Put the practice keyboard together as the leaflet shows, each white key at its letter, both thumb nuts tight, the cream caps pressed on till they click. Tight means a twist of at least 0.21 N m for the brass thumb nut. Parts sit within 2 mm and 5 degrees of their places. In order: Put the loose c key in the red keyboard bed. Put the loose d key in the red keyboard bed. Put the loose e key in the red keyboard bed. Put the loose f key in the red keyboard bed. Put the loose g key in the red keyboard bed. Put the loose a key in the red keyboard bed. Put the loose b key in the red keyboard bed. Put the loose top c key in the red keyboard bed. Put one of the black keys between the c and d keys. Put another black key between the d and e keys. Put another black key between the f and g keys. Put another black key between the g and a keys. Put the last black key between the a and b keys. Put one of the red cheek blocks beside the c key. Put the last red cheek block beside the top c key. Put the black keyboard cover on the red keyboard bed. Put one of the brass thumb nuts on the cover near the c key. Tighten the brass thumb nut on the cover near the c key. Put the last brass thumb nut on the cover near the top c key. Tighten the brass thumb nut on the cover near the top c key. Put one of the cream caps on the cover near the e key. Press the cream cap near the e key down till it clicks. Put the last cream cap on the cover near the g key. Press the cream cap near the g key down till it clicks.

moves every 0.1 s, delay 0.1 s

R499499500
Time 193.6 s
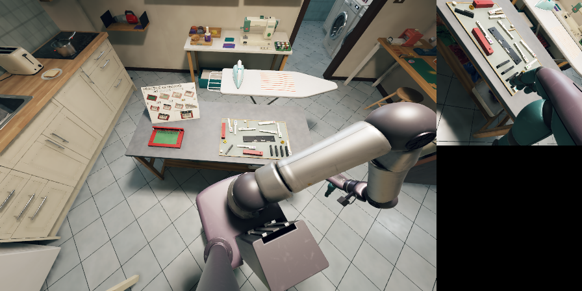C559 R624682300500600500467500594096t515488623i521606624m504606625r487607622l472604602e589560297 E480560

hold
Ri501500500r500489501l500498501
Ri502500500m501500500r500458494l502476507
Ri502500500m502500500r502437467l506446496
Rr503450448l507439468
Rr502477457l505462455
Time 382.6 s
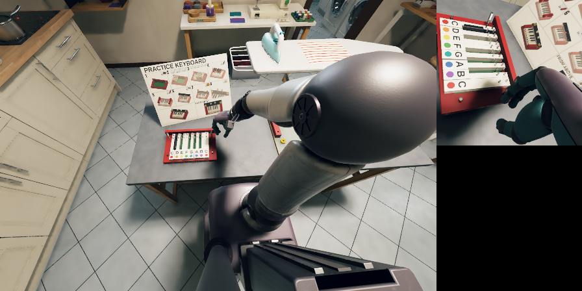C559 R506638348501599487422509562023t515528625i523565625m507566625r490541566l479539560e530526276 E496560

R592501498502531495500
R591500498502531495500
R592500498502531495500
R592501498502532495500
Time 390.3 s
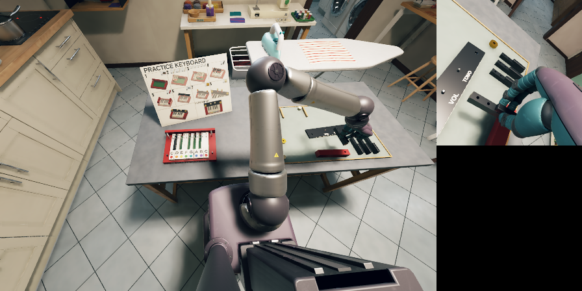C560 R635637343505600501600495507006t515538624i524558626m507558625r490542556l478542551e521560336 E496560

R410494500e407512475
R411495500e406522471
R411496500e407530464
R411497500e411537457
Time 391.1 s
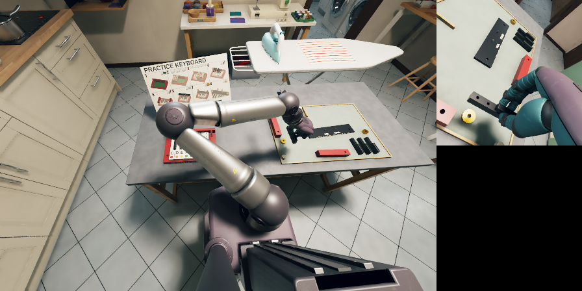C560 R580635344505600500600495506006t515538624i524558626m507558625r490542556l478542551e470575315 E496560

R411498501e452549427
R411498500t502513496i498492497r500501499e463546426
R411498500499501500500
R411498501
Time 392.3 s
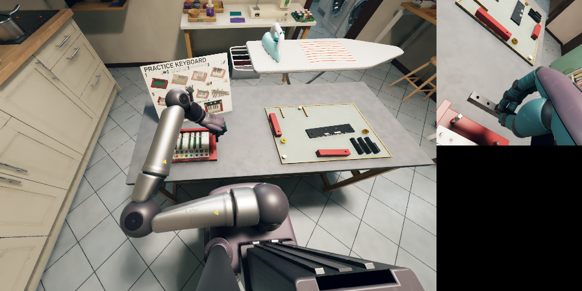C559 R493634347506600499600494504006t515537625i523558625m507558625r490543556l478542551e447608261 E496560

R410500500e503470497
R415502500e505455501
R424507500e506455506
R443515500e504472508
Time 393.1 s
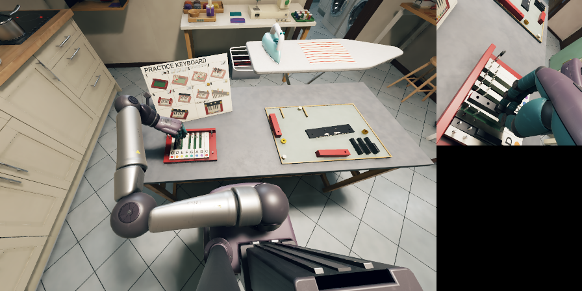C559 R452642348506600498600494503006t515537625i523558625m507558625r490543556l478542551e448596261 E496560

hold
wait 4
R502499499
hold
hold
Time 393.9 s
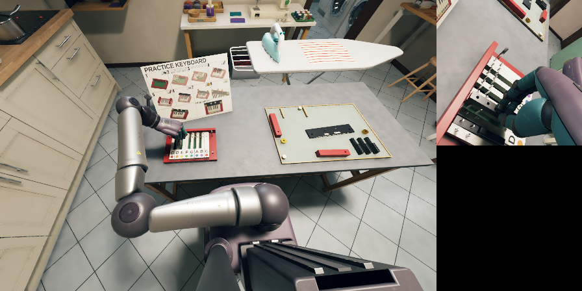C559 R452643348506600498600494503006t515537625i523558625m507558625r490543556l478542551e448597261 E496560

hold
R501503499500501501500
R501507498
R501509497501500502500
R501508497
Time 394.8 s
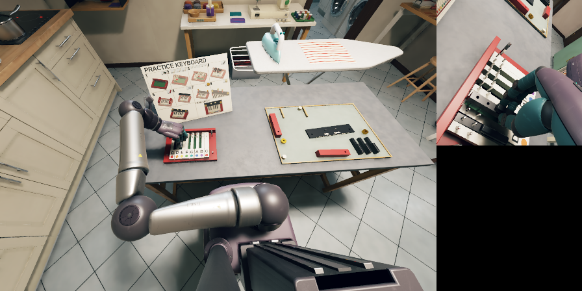C559 R452647347504600499600496503006t515537625i523558625m507558625r490543556l478542551e448598259 E496560

Rt501514496i499493498
R501501500
R501500500
hold
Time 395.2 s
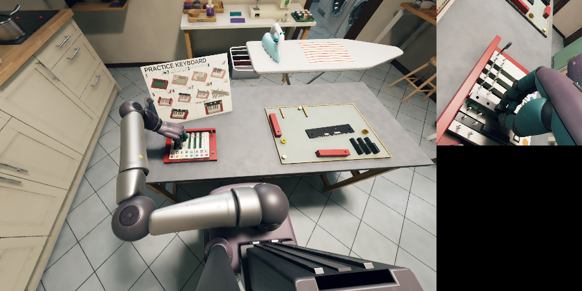C559 R452647347504600499600496503006t515537625i523558626m507558625r490543556l478542551e448599259 E496560

hold
R500501499501501499500
R500502498502502498500
R500504498503503498500
R500504498503502498500
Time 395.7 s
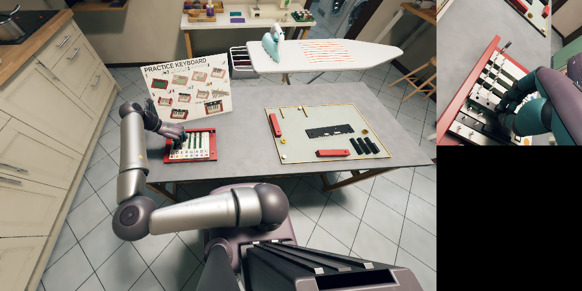C559 R452648347505600500600495502006t515537625i523558626m507558625r490543556l478542551e448599259 E496560

R500505499
R500506499
R501508500
R501508499501500500500
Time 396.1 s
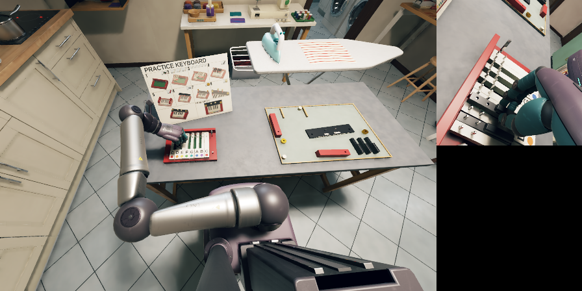C559 R452650347507600502600493500006t515537625i523557626m507558625r490543556l478542551e447602259 E496560

R501506499
hold
hold
hold
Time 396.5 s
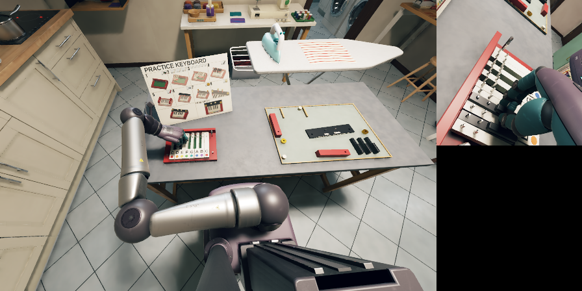C559 R452652347507600503600493500006t514537625i523557626m507558625r490543556l478542551e447602258 E496560

Rt501510496i500495498m499495497
R500499500t500503499i500498499m500498499
Rt500499500i500501500m500501500
R500498500t500497500i499503500m500503500
R501494500t500496500i499504500m500504500
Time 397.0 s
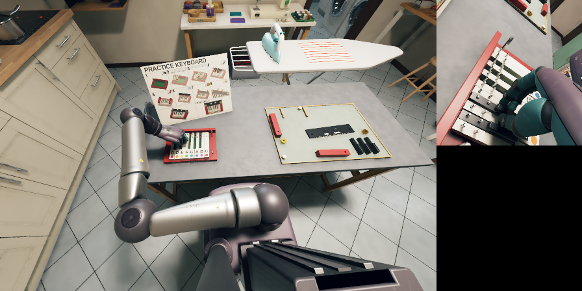C559 R452652347507600503600493500008t514536625i524558626m507559625r490543556l478542551e447602258 E496560

R501489500t500497500
R501486499t500497500i500501500m500499500r500500501l500500501
R500485500499499501500t500499500i501499500m500498500r500499504l500499503
R498490502494499502500r500499503
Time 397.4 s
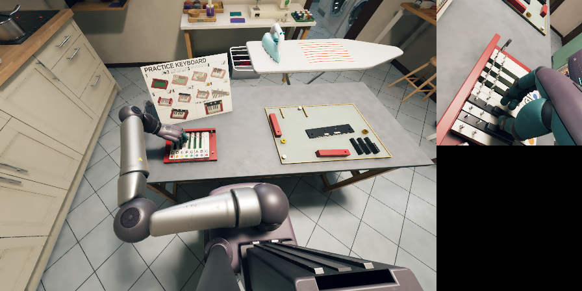C559 R452649347507600503600493500015t514532625i523562626m507561625r490543556l478542551e448600258 E496560

R496495505489498503500t501501500r500498506l501498505
R494500507484498504500i500499500r500500504l500500503e502477533
R493501507484498505500r500500504l500500503e503477534
R495502505488499504500r500500502l500500502
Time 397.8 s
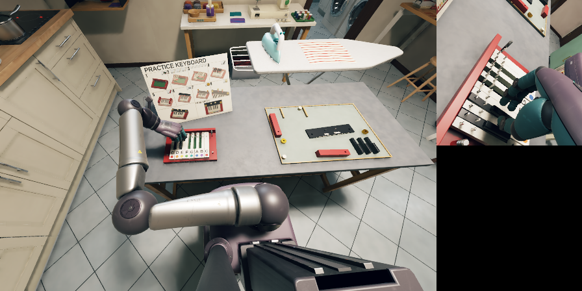C559 R450647348504600493600496502013t515532625i524561626m507560625r490541562l478540556e448596264 E496560

R498504502r500500502
R500506500r500500502l500500501
R501506499l501500501
R501505499r500499501
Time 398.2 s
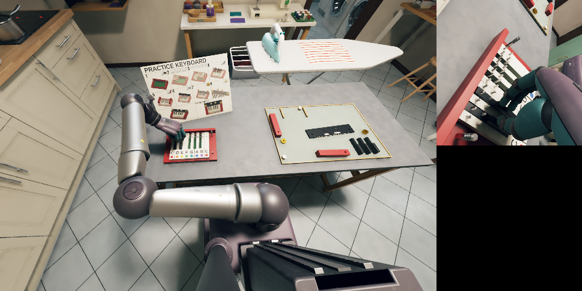C560 R449649349501599483600500503013t515533625i524560626m507560625r490541565l478540558e449593270 E496560

Rr500499501
Rl500499501
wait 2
R501486499e504485502
R504473499t500496500i500506500m500505500e507474502
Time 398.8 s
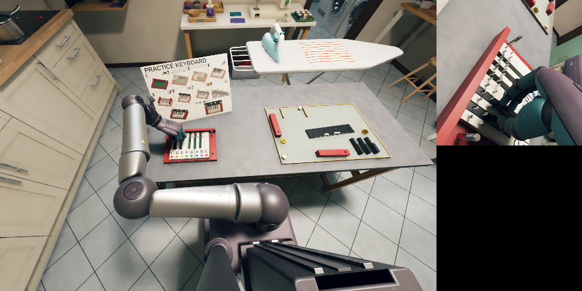C559 R449650349501599483600500503013t515533625i524560626m507560625r490540566l478539559e449593270 E496560

R520463500t500495500e510467497
R539465499e509472490
R561476499501500500500m500502500e508478484
R576487498e507482482
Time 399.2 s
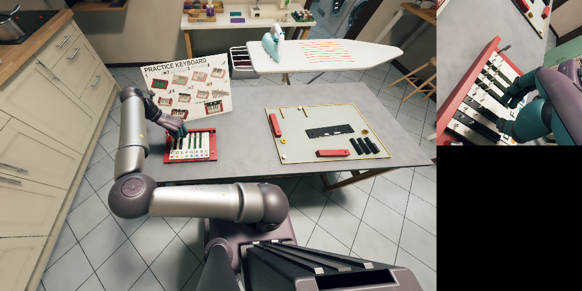C560 R456640349500599483600500503022t515528625i524566626m507565625r490540566l478539559e452582268 E496560

R584495498502500499500e507485485
R588499497502500499500e507486489
R588500497e506487495
R589500497502500499500e506487501
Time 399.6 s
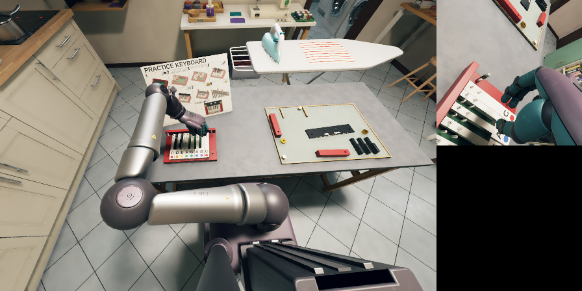C559 R479637348500599485600500503023t515528625i524566626m507566625r490540566l478539559e454578264 E496560

R589500498e505487508
R589500498502500499500e506486514
R589500498502499499500e507486521
R589501497502499499500
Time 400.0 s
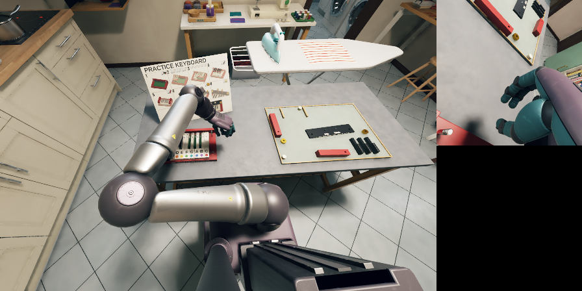C559 R511638347500599486600500503023t515528625i524566626m507566625r490540566l478539559e457572268 E496560

R589501497502500499500
R589500498503500499500
R589500498
R589500498
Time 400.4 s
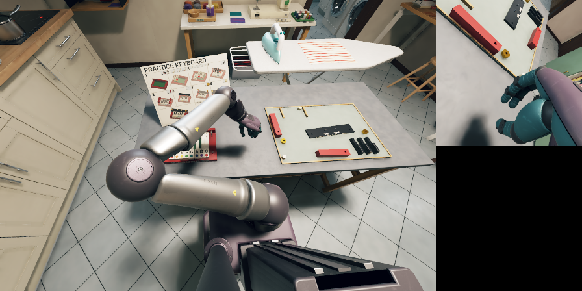C559 R540638346501599488600500504023t515528625i524566626m507566625r490540566l478539559e462565281 E496560

R589500497502500498500
R589500498
R589501498503500498500
R589500498503500499500
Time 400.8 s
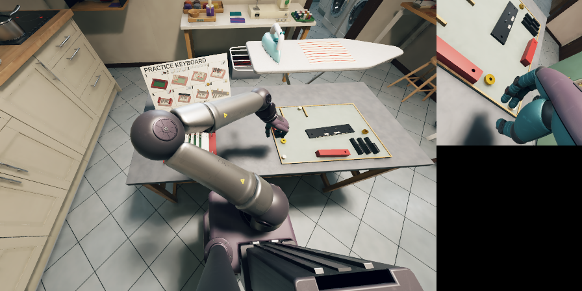C560 R565638346501599489600499504023t515528625i524566626m507566625r490540566l478539559e471559295 E496560

R589501498503500499500
R589500498503500499500
R589501498
R590501498503500499500
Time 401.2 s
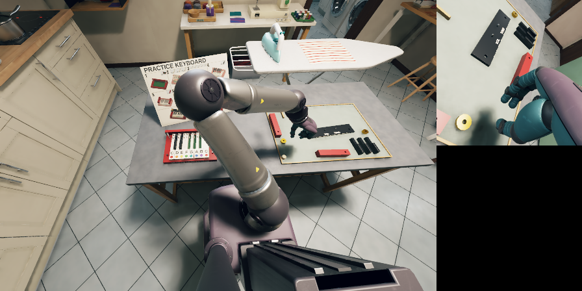C560 R596639345501600492600499504023t515528625i524566626m507566625r490540566l478539559e498549315 E496560

R590502498
R590502498503500499500
R590502498
R590503498503500498500
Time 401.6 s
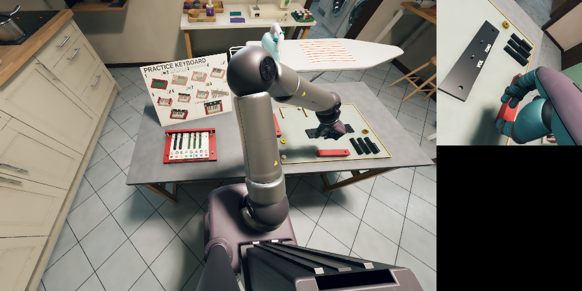C560 R621640344501600493600499504023t515528625i524566626m507566625r490540566l478539559e518547322 E496560

R590504498
R589504498503500499500
R589504498503500499500e577522506
R589504497e576527503
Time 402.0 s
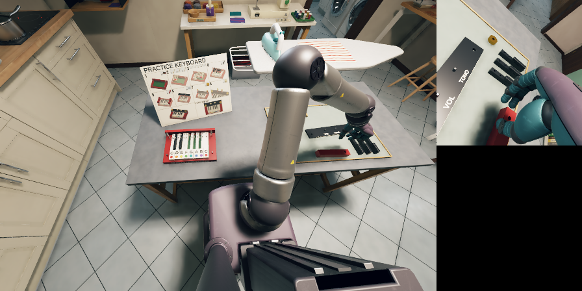C560 R654641343502600495600498504023t515528625i524566626m507566625r490540566l478539559e550551327 E496560

R589504497503500499500e574533500
R586504498e572537495
R574504498503500499500
R559503498
